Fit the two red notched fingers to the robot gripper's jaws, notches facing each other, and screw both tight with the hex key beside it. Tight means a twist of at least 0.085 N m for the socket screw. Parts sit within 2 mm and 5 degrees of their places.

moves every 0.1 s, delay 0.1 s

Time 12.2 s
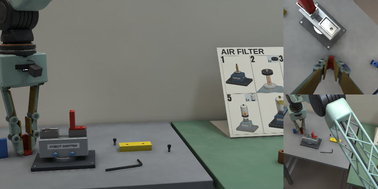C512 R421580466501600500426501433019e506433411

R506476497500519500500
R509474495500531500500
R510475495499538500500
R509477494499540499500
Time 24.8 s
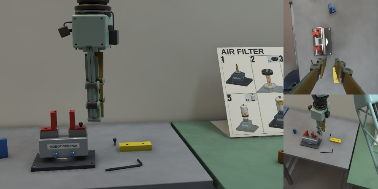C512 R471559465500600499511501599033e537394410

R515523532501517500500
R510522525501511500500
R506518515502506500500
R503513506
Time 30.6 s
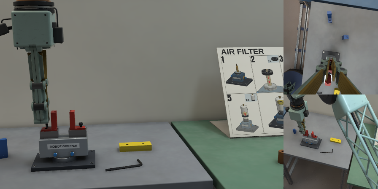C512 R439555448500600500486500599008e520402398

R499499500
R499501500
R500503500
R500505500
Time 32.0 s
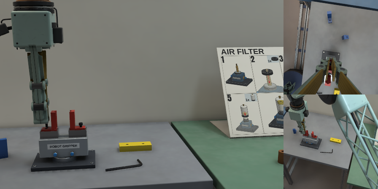C512 R439556448500600500486500599008e520402398

R499501500
R499503500
R500504500
R500505500
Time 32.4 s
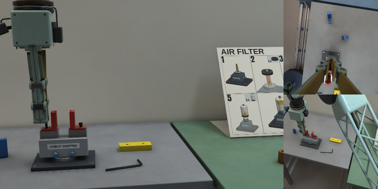C512 R439556448500600500486500599008e520402398

R500504500
R500504500
R500503500
R500503500
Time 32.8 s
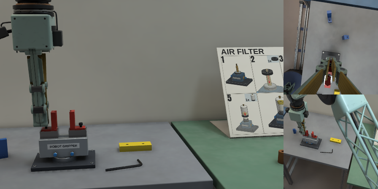C512 R439558448500600500486500599008e519403399

R500500500500500500500
hold
hold
hold
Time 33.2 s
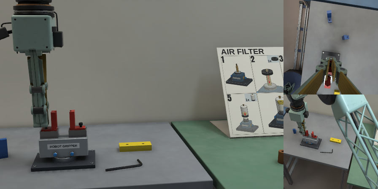C512 R439558448499600500486500599008e520403399

hold
R500500500500500500520
hold
hold
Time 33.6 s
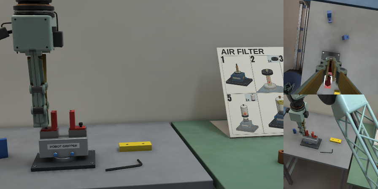C512 R439558448500600500486500599008e519403399

hold
hold
hold
R500497500
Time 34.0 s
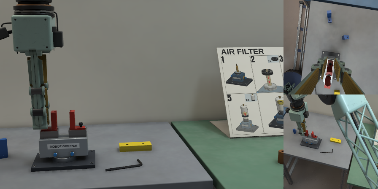C512 R439558448500600500486500599028e519403399

R501490500
R502479499498499500500
R504465497494497501500
R512460496489495502500
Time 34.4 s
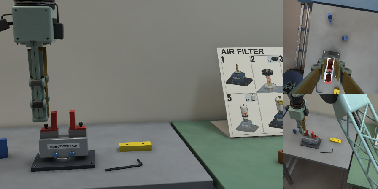C512 R439551448499600498485502599028e521401398

R531466494483493504500
R546479494479491508500
R554491494478491513500
R555497494479493516504
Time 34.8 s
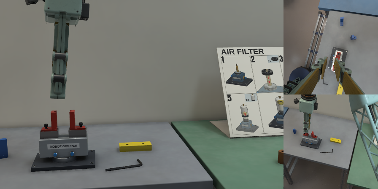C512 R453539445492597476472521594028e534392403

R554500495482495519500
R552500495486497520500
R550501495491500520500
R547504496496502519500
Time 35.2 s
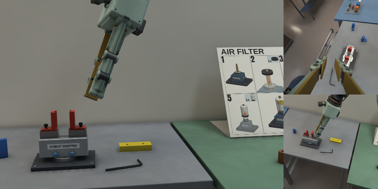C512 R476539442467584456459529586032e555385415

R538514496499503517500
R525528497502504514500
R513539498505505512500
R508543499507505509500
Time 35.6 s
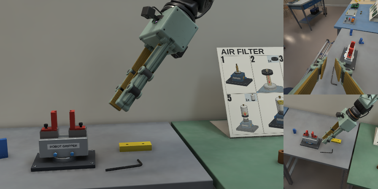C512 R490550441442572461458515590032e569385426

R504545501508506507500
R502545501508505504500
R501543501507504502500
R499533500
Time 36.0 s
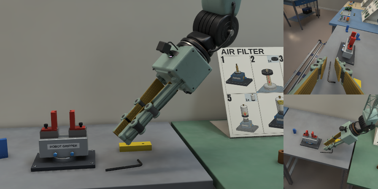C512 R491567441434570472463503593032e566393434

R499522499
R500510499501501499500
hold
hold
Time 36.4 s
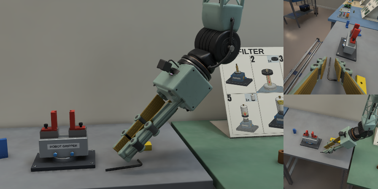C512 R491575441433570475465501594032e562401439

R501500499500500500490
R501503499
R501506499
R501510499501501499500
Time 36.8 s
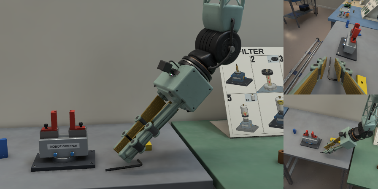C512 R491576441433570475465500594029e561401439

R502514499
R501513500
R500509501500500500478
R500504500
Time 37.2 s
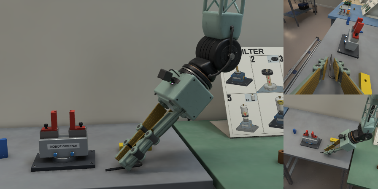C512 R492581441434571475465500594013e560405442

hold
hold
R500501500
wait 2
R500494501
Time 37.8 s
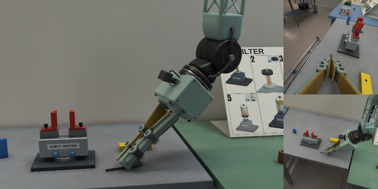C512 R492581440434571476465500594004e559405442

R500487503503498501500
R500483507513487505500
R500484513523476509500
R501489515527471510500
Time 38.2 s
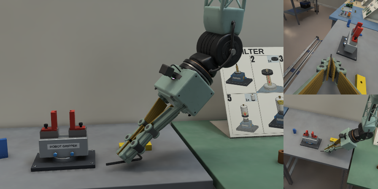C512 R492577442433571477458490590004e561401440

R502493514528470510500
R501495513528471511500
R502495513528471511500
R502496513529471510500
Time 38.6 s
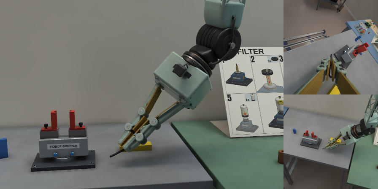C512 R492573448433570476430451551004e565400440

R502496512529471510500
R502495512529472510500
R502495513530471510500
R502496512530471509500
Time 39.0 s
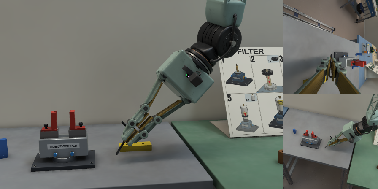C512 R493571454433570477429430492004e568399441

R502496512529471509500
R501495513529471509500
R501495514529471509500
R502496513530471509500
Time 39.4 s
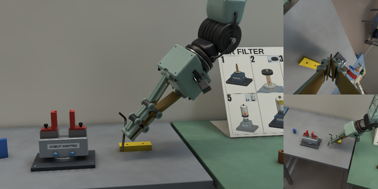C512 R494569460433571478461441429004e571399442

R503496513530471509500
R502496514530471509500
R502496516529472508500
R502496516526474507500
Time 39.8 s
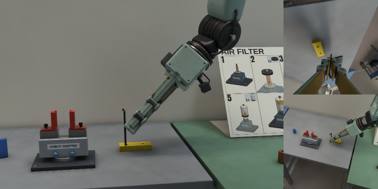C512 R495567466432571480506479402004e573398443

R502497515522479506500
R502500512514487504500
R501503510506495502500
hold
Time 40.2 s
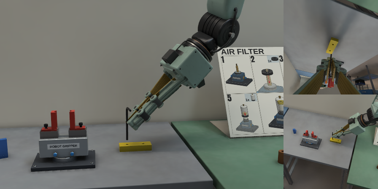C512 R496566471433571481533506406004e574399444

hold
R500499500501500500500
hold
hold
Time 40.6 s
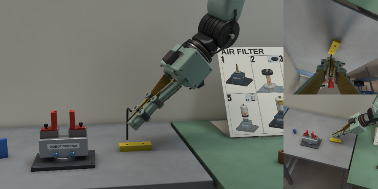C512 R496567473432571482533507406004e574399445

R500501500
R500503500
R500505500499499501500
R500505500
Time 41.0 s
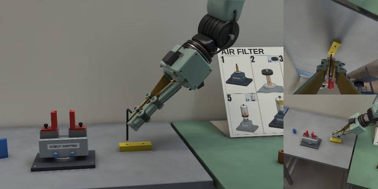C512 R496567473432571481534507406004e574400445

R500505500
R500505500
R500505500
R500504500
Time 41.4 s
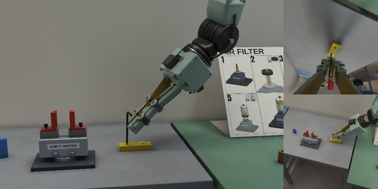C512 R496570473432570480534507406004e574402447

R500504500
R500504500
R500504500
R501503500
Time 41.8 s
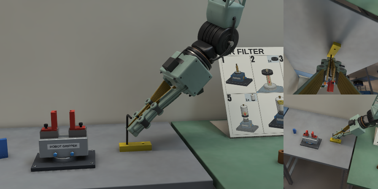C512 R496572473432571480534507406004e573404448

hold
R500501500
hold
hold
R500500500
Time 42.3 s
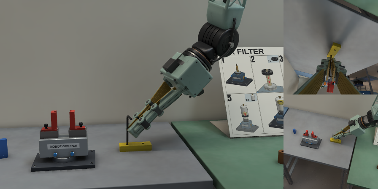C512 R496572473432570480534507406004e573404449

hold
hold
hold
hold
R500500500500500500534
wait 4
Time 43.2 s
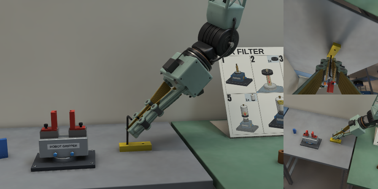C512 R496572473432571480534507406015e573404449

hold
R501499500
R505494502
R508487503501498499500
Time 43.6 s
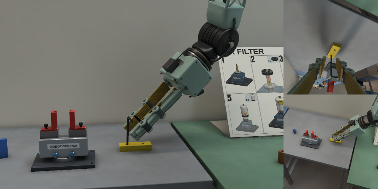C512 R496572473432571480534507406040e573404449

R508482502504489496500
R506480501506480493500
R504481501509474490500
R503482501512471489500
